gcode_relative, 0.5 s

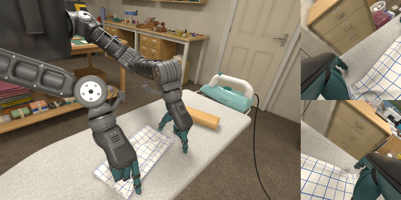R 701 -42 908, -8 1 -100, 99 -6 -8, 76, tips 15 -12 123, 16 115 120, 6 44 74, -10 40 66. L 710 165 904, -20 2 -98, -98 7 20, 67, tips 15 5 124, 15 -111 121, 6 -43 74, -10 -40 66. Base. Camera 943 -229 1296, -57 66 -49, 73 68 6

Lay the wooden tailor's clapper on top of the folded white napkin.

T1 G91 G1 X-0.7 Y-3.2 Z53.3 A-0.2 B-3.9 C-0.1 S70.5
T1 M100 (index) 0.3 -8.3 3.5
T2 G91 G1 X10.7 Y0.5 Z29.1 A-0.5 B-10.3 C-0.4 S60.9
T2 M100 (index) 0.0 14.8 5.5
